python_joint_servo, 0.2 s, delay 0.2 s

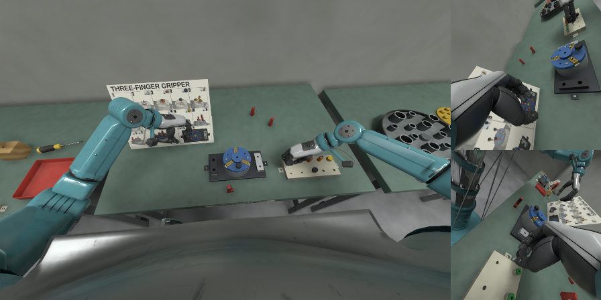R joints 23 64 -44 98 97 -55 -72, 363 -305 92, 4 -1 -100, 14 99 -1, 14, tips 15 33 124, 24 63 126, 7 62 125. L joints 31 29 -31 104 49 -75 -12, 466 139 171, 0 0 -100, -64 76 0, 30, tips 15 -24 124, 24 -70 125, 6 -69 125. Torso joints 459. Base. Camera 96 -5 651, 53 -4 -85, -8 -100 0
right.servo_j([0.400, 1.118, -0.770, 1.709, 1.696, -0.964, -1.260])
right.gripper.move(0.014)
right.move_thumb(0.015, 0.033, 0.124)
right.move_index(0.024, 0.063, 0.126)
right.move_middle(0.007, 0.062, 0.125)
left.servo_j([0.538, 0.509, -0.548, 1.815, 0.861, -1.311, -0.216])
left.gripper.move(0.030)
left.move_thumb(0.015, -0.024, 0.124)
left.move_index(0.024, -0.070, 0.125)
left.move_middle(0.006, -0.069, 0.125)
torso.move(0.459)
base.move(0.000, 0.000, 0.000)

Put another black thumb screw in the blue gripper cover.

right.servo_j([0.577, 0.985, -0.855, 1.660, 1.650, -1.184, -1.397])
right.gripper.move(0.000)
right.move_thumb(0.016, 0.046, 0.120)
right.move_index(0.023, 0.056, 0.124)
right.move_middle(0.006, 0.056, 0.123)
left.servo_j([0.540, 0.509, -0.547, 1.817, 0.863, -1.314, -0.215])
left.move_middle(0.006, -0.070, 0.125)
torso.move(0.458)
